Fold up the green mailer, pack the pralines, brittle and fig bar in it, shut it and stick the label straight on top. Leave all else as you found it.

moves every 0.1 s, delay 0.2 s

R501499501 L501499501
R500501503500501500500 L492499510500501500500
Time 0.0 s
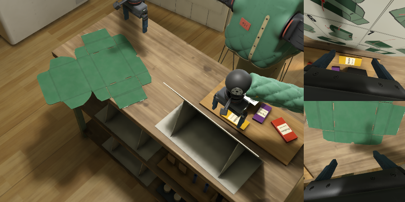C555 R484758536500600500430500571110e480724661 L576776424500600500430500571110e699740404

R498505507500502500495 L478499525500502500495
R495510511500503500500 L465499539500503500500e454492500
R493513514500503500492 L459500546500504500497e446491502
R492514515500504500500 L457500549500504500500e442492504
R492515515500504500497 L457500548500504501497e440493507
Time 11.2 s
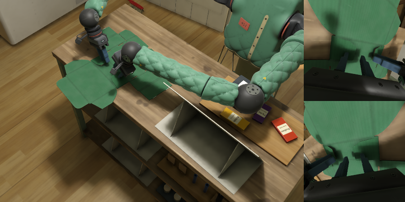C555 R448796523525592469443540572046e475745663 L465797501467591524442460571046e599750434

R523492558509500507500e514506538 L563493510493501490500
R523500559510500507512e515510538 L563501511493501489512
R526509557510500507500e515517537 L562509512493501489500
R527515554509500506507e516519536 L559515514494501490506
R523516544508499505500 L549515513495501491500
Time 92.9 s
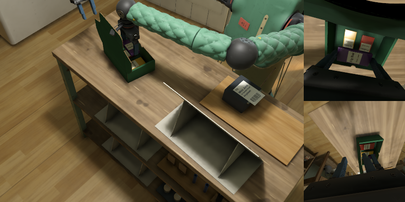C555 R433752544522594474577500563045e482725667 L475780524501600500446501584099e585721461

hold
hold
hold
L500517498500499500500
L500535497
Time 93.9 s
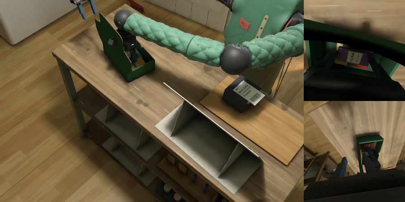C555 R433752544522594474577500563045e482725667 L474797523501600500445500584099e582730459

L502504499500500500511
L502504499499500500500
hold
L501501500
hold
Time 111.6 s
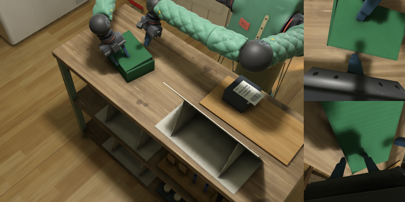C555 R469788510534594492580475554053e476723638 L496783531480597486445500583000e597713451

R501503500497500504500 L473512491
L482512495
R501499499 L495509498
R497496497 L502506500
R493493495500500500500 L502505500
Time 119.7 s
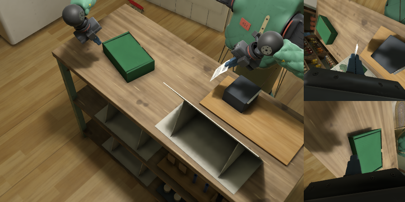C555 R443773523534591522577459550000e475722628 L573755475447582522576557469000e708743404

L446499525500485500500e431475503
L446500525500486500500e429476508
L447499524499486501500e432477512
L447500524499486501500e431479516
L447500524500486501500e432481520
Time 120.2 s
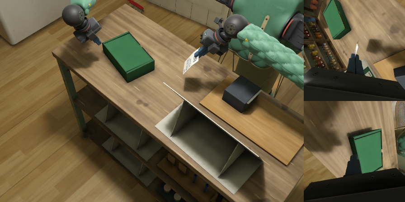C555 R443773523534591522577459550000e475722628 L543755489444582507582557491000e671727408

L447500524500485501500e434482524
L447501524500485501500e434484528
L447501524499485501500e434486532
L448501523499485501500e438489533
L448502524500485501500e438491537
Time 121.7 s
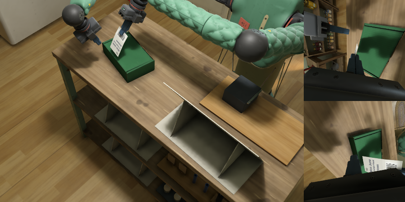C555 R443774523534591522577459550000e475722628 L469759523452582469569557544000e593710458

L501499500
hold
hold
hold
R503498499 L502498499
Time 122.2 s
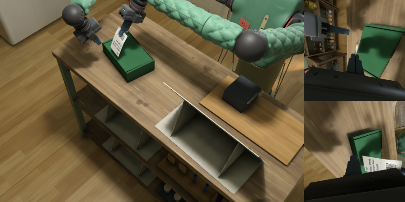C555 R443774523534591522577459550000e475722628 L469759523452582469569557544000e593710458

R504497498 L504498498
R503497498 L504498498
hold
hold
L502510499
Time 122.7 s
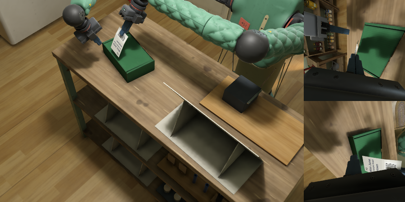C555 R443773522534591522577460550000e475722627 L470759522452582469569557544000e594710458

L504521497501500501500
L509526500
R504499498 L514522506
R516499496 L517522510e495510499
R528501493500499500500 L517523511e495510499
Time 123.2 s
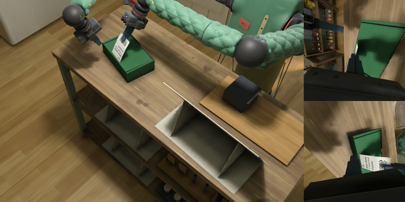C555 R443773522534591522577459549000e475722627 L473769522451582470569558544000e593714454

R538504493 L517522510e495511499
R545509495 L516521509
R543513499 L513516507
R539515502e498505503 L511513507
R525517502e498505501 L506507504
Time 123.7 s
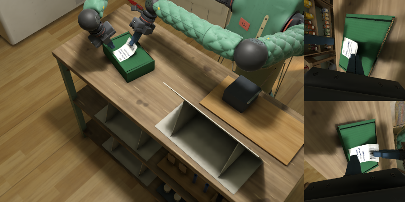C555 R463778519534591522576460550000e476722630 L480781527451582470569558544000e593717453

R512516501 L503501502500500499500
R504512500 L502499500
R502508500
R501506500
R501505500
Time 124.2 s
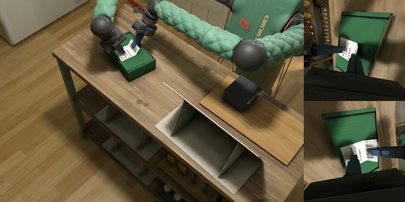C555 R469786520534591522576459550000e475724632 L482784528451582470569557545000e593717453

R501504500
R501505500 L502498500500500500516
R501505500
L503495501
L510485504
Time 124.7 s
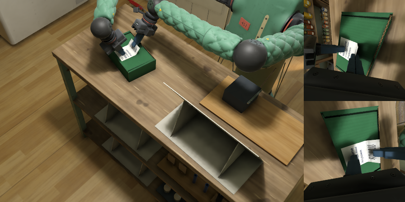C555 R469787520534591522576459550000e475724632 L482783528451582470569558544001e593717453

R501504500 L517474507500500500521
R500499500 L524469508
R501493500 L525472504500500500525e512487496
R507488504 L525475501e513488495
R515486509 L527476500500500500529e514489493
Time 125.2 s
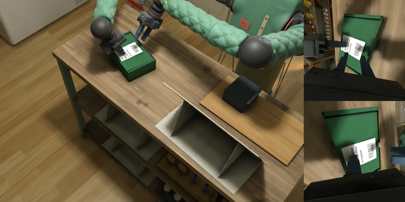C555 R469787520534591522576459550000e475724631 L490772531451582470569557544058e598711452

R520492513 L528477499e514492492
R520501512 L527477499500500500528e514492492
R512506507 L525479498
R504507502 L522482499
R501507500 L515489499
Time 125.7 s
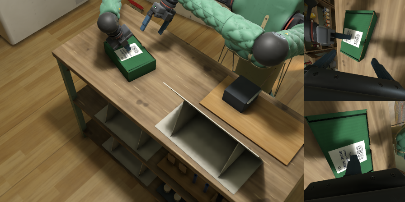C555 R477785525534592522576460550000e475724638 L504761530451582470569558544110e608703448

R501505500
R501504500
hold
R501499500
R503493501
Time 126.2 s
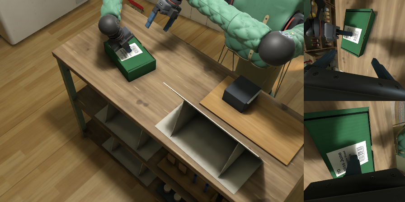C555 R477787525534591522576459550000e475725638 L507758530451582470569557544110e610702447

R509488505e502496501
R516486510e503495505
R520492512
R519501512
R512506507
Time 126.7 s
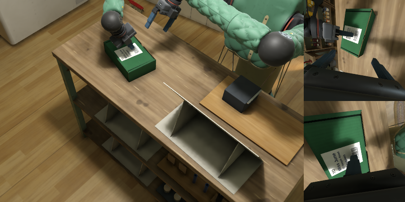C555 R482784528534591522577460550000e476723642 L507758530451582470569557544110e610702447

R505507502
R502506500
R501505500
R501504500
hold
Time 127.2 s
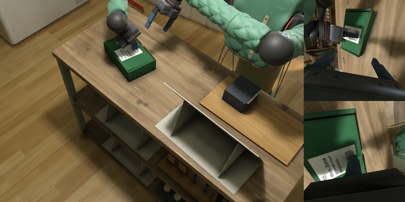C555 R485788530534591522576459550000e476725644 L507758530451582470569557544110e610702447

R501497500
R501488500500500500510e500497495
R499470500500500500508e503490496
R496457500500500500532e504486495
R492459500
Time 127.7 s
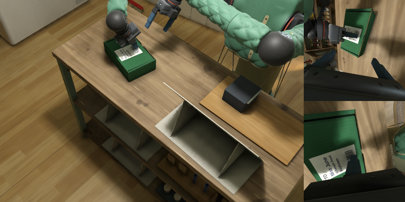C555 R484782530534591522576459550004e477723644 L507758530451582470569557544110e610702447

R486469501500500500540
R483477501501500500540 L501499500
R481477500501500500540
R482476499500500500538e501494490
R482476500500500501540
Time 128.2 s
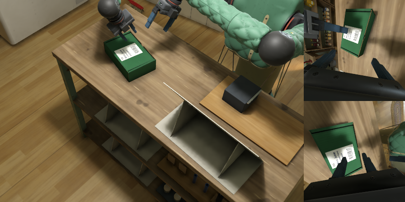C555 R476766530535591522576459550052e478718643 L507758530451582470569557544110e610702447

R484477501500500501534
R485480501500500500518
R490487500
R496494500
R501497500
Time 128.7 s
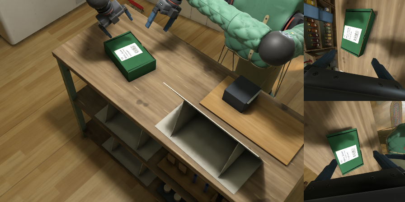C555 R467756530535591522576459550110e479716641 L507758530451582470569557544110e610702447

hold
R502498500
hold
hold
hold
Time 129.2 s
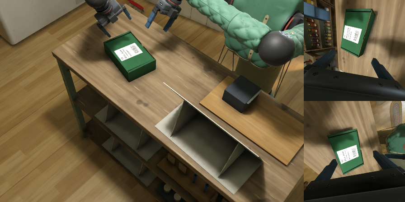C555 R467756530535591522576459550110e479715641 L507758530451582470569557544110e610702447

hold
hold
hold
hold
hold
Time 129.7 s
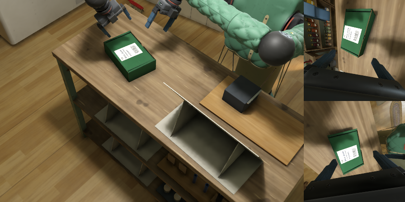C555 R467756530535591522576459550110e479715641 L507758530451582470569557544110e610702447

done
